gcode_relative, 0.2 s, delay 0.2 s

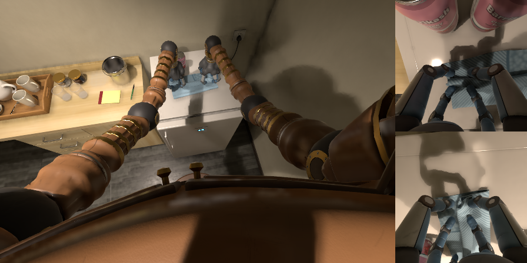R 803 -213 884, 8 -1 -100, -68 73 -6, 51, tips 0 -35 179, 35 0 179, 0 35 179, -35 0 179. L 806 7 884, 8 0 -100, 68 -73 6, 49, tips 0 34 178, 33 0 179, 0 -34 179, -34 0 179. Camera 95 -11 1793, 36 -6 -93, -18 -98 0

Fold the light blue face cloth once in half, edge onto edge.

T1 G91 G1 X9.7 Y-0.5 Z10.3 A0.0 B0.0 C0.0 S50.4
T2 G91 G1 X9.3 Y-0.5 Z10.1 A0.0 B0.0 C0.0 S50.2
